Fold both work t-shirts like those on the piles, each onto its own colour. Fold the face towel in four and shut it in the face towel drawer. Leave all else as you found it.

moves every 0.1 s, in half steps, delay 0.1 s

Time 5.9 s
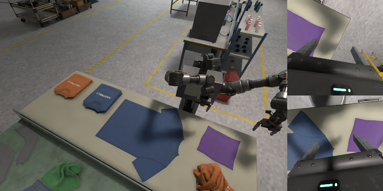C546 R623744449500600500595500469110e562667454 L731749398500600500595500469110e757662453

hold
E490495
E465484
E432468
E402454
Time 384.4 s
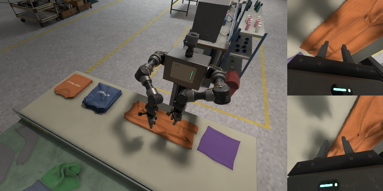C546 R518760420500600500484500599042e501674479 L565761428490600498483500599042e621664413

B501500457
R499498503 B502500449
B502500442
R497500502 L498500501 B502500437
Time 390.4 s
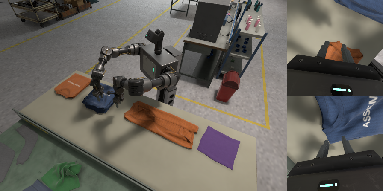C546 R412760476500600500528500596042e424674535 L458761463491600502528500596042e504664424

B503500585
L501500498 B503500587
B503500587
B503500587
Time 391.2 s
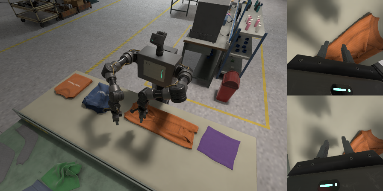C546 R461760420500600500480500598042e446674474 L508761429491600498480500598042e571664417

B503500584
B503500583
B502500580
B502500578
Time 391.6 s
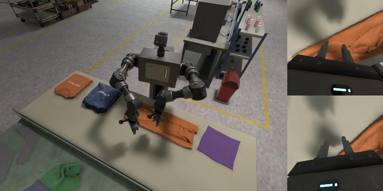C546 R500760400500600500453500588042e468674450 L542761422492600495453500588042e603664427

B503500574
B503500571
B502500570
B502500566
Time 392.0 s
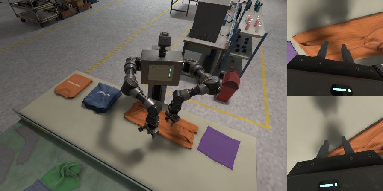C546 R529760393500600500437500578042e490674435 L566761423493600494437500578042e627664441

B502500562
B502500557
B502500554
R498500500 L496500499 B502500549
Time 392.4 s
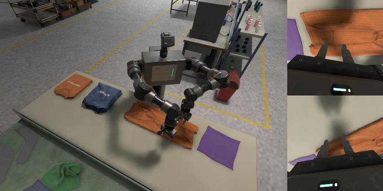C546 R558760392500600500424500565042e511674426 L589761428494600493424500565042e645664456

Le494492501 B502500545
R498500500 B502500540
B501500535
B501500530
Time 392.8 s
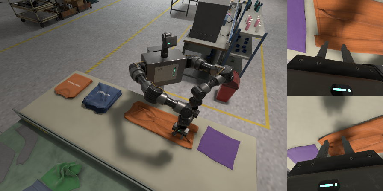C546 R577760394500600500416500555042e526674422 L603761434495600492416500555042e654663468

R497498501 B501500525
B501500520
R498500499 B500500514
R496500499 L498498499 B500500509
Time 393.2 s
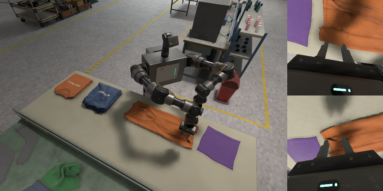C546 R588760397500600500412500548042e534674421 L612761438496600491412500548042e659663475

hold
hold
R500500500 L498500499
hold
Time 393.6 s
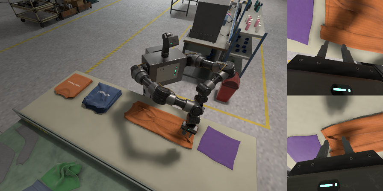C546 R589760397500600500412501548042e534674420 L612761439496600491412500547042e659663476

hold
hold
R507508499500500500504 L505508498500500500503
R515518495 L513518495500500500508
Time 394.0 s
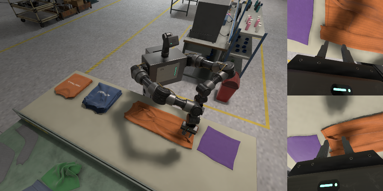C546 R589760397501600500412501548042e535674421 L612761439496600491412500548042e660663476

R523530492500498500500 L521530491
R528538490 L528538490503498499506
R532546492500498500500 L529544493
R529548488500498500500 L525544493503498499503
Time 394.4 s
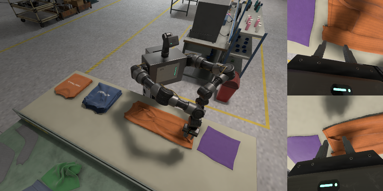C546 R595768395500600500412500547046e542681424 L617768437496600493412500547054e661669475

R524552488 L522548494
R521554491499498502500 L518550492
R518554494 L516554494
R515554495 L513556495
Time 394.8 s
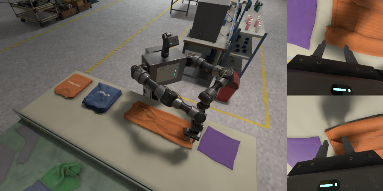C546 R599778393499600500411499546046e552691430 L621778435496600494412500547057e662676474

R510554496 L511554494
R506556496 L506554496500500500504
R503556497 L503554499
R504556500 L503554499
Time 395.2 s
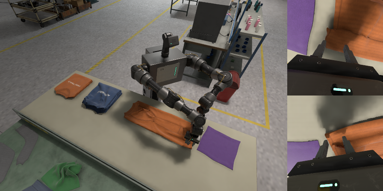C546 R601791392499600500411499546046e557702436 L623791435496600494411500547061e662685473

R504546502 L502546501500500500497e494528493
R502532501 L500534500
R500516500 L500516500498500499496
hold
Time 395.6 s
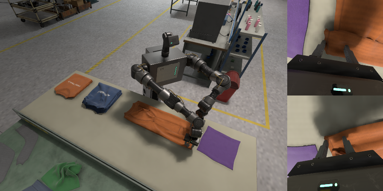C546 R601796393500600500411500546046e559708439 L623796435496600494412500547057e661689472

hold
hold
hold
hold
L502506501501500498504
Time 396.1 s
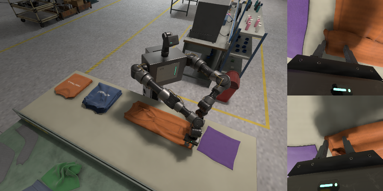C546 R601796393500600500411500546046e559708439 L623796434496600493412500547057e661689472

hold
hold
L500506500500500500496
hold
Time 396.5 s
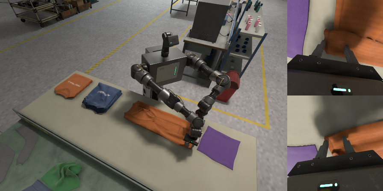C546 R601796393500600500411500546046e559708439 L623796435496600494412500547057e661689472

R500508500500500500493 L500506500500500500492
R498508499 L500506500
R496508500500500500490 L497506501501500498494
R495508502 L497506503
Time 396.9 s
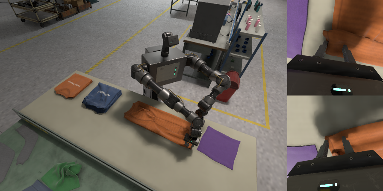C546 R601796393500600499411500546036e559708438 L622796435496600494412499547043e661689472

R494506504502500501492 L495506502499500497493
R494508504 L495506502
R495508502502500501496 L495506502500500500494
R492508503 L492508503
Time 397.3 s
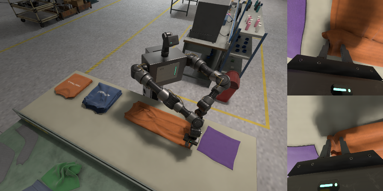C546 R600796393500600500411500546025e558707437 L621796436496600493412500547030e661689471

R492508503500500500494 L495508502500500500493
R492508503 L492506503
R493508501500500500494 L495506502501500498493
R493508501 L494506504
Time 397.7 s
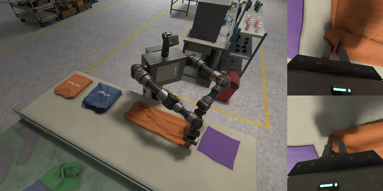C546 R599796394500600499411501546014e555705434 L619796436496600493412500547018e660689471

R493508501502500501495 L494506504500500500493
R493508501 L494506504500500500500
R492508503502500501497 L496508505500500500494
R492508503 L494508504501500498494
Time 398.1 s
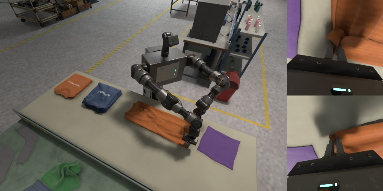C546 R598796394500600500411501546006e553704433 L618796437496600493412500547008e660689471

R492508503 L494508504
R492508503 L494508504502500501500
R492508503 L496506505
R493508501499500502490
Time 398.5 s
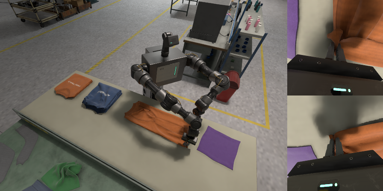C546 R597796395501600500411501546006e551703431 L617796437496600493412500547008e659689471

hold
hold
R497508501502500501500 L499508502
hold
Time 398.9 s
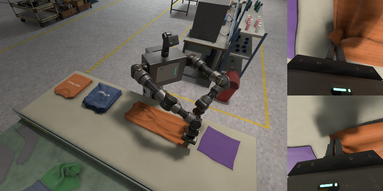C546 R597796395500600499411501546005e551703430 L617796437496600493412500547008e659689471

hold
R495494502 L499494502
R494480504 L497480501
R491458505500498500500 L497460501501498498500
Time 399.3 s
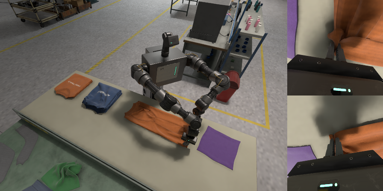C546 R596794395500600500411500546005e549701429 L617794438496600493412500547008e660688471

R491442507500496500500 L494442504500496500500
R488434508500494500500 L488434508500494500500
R489436511502494501500 L482436512500492500500
R492438510502492501500 L478438512500490500500
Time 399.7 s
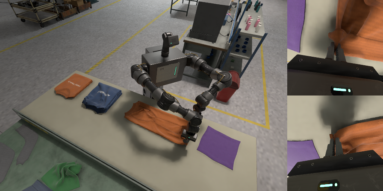C546 R595782396500600500409501542005e543691424 L615782439497600493410500543008e660680472

R491444505502490501500 L476444512500490500500e487456501
R493452506500490500500 L478456512503492499500e485460500
R493466506500494500500 L482468512503494499500
R496480505500496500500 L488482508500496500500
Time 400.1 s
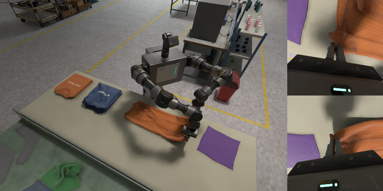C546 R593772398500600500407501537005e539684422 L610772442497600493407500537008e658672472

R499494502
hold
hold
hold
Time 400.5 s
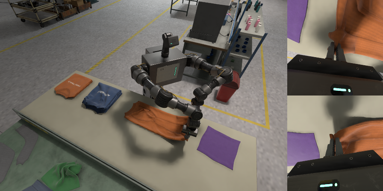C546 R593772398500600500407500536005e539683422 L610772442497600493407500537008e658672472

hold
hold
R495494502500496500500 L490494504500496500500
R490486504500492500500 L479486509500492500500
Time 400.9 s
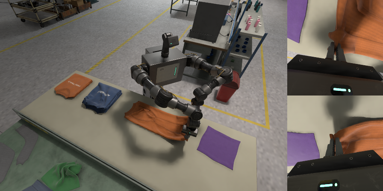C546 R593772398500600500406500535005e539683422 L610772442497600493407500536008e657671472

R481476509500488500500 L462476514500486500500
R475470513500484500500 L451470519500484500500
R472464514500482500500 L443466522500482500500
R472464514502482501500 L448466522501482498500
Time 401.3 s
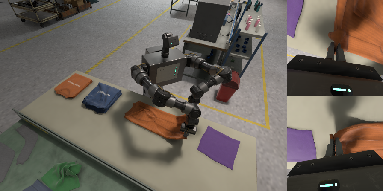C546 R588766400501600499403501526005e533678419 L601766445498600492404500526008e652668470

R473466513501480503500 L446464521502480501500
R477468514502480501500 L448466520502482501500
R480472511500484500500e477468497 L458472517500484500500
R485480509500488500500 L467482512500488500500
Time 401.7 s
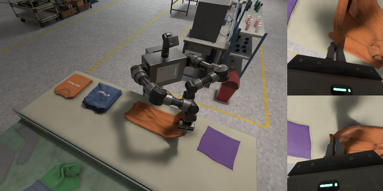C546 R584760403500600500401500513005e527671418 L591760449499600493401500514008e644663468

R492490503 L482490508
hold
hold
hold
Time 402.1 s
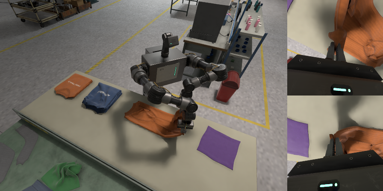C546 R583758403500600500401500511005e526670418 L589758450499600493401500512008e642663468

hold
hold
B499500499
B495500491
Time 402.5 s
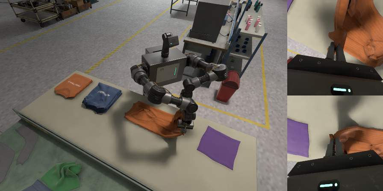C546 R582758403500600500401500511005e526670418 L588758450499600493401500512008e642663468

B488500479
R495498502 B480501464
L492498503 B473501452
B467502443
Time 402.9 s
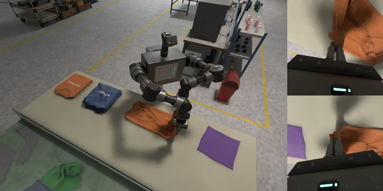C546 R562759409500600500403500523005e511670428 L574759454498600493403500523008e632663466

R497496503 L495498503 B462502434
B460503429
B457503425
R498500502 B456503425
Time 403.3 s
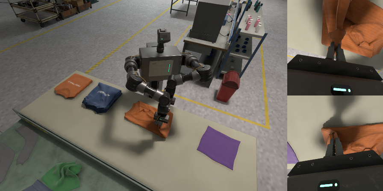C546 R531758423500600500409500540005e482670454 L551759466497600494409500541008e608663466

B458503429
B461503433
R504500498 B465502440
B471502451
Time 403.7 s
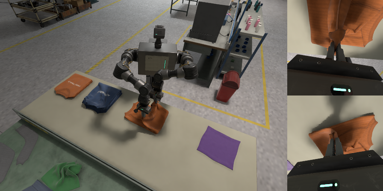C546 R499758448500600500420500560005e460670485 L528758485496600494420500560008e586663472

B477501461
L504502497 B485501475
R503502495 B493500487
R505502495 L505502495
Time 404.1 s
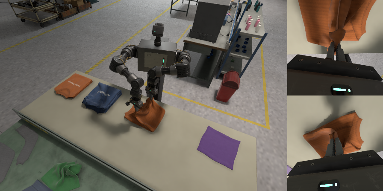C546 R491758456500600500424500565005e453670500 L523758491495600494424500566008e578663475

hold
L502500498
hold
hold
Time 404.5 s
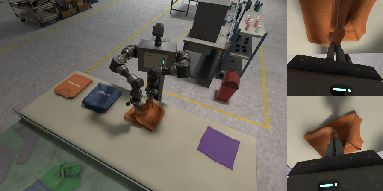C546 R492758455500600500424500565005e453670499 L523759490495600495424500566008e578663475

hold
hold
hold
hold
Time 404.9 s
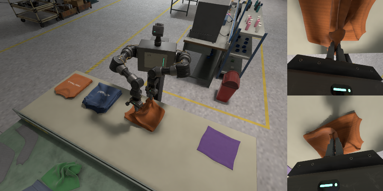C546 R492758455500600500424500565005e453670499 L523759491495600495425500566008e578663475

hold
hold
R488514502500496498500 L484514510498496498500
R475530505497494496500 L468528515495492495500
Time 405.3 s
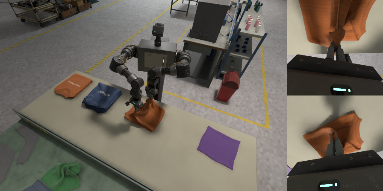C546 R491759456500600500423500564005e452670500 L522759491495600494424500565008e576663475

R465538507497492495500 L457538519494490493500
R461536508496492493500 L453538520494490493500
R463536510496490493500 L455538522495490495500
R469534510497492495500 L461536520495490495500
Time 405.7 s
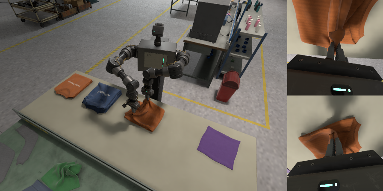C546 R483768458505600498419505558005e443675501 L512768496501599490419507558008e561669479

R481520506497496496500 L478522513
R493508504498498498500 L491510506
hold
hold
